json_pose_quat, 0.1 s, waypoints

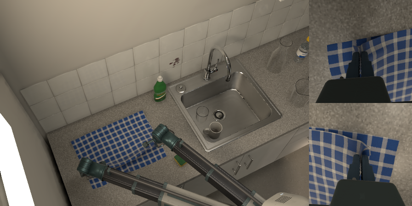R 380 566 969, 14 15 -98, -70 -69 -20, 2. L 101 842 969, 14 15 -98, 69 69 21, 2. Camera -387 295 2710, 50 18 -85, 33 -95 -1
{"right": {"position": [0.380, 0.566, 0.969], "rotation": [0.095, -0.918, 0.383, -0.038], "gripper": 0.002}, "left": {"position": [0.101, 0.842, 0.969], "rotation": [0.038, 0.381, 0.919, 0.096], "gripper": 0.002}}

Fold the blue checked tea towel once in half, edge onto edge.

{"right": {"position": [0.360, 0.543, 0.964], "rotation": [0.022, -0.923, 0.385, -0.009]}, "left": {"position": [0.081, 0.824, 0.964], "rotation": [0.008, 0.387, 0.922, 0.022], "gripper": 0.003}}
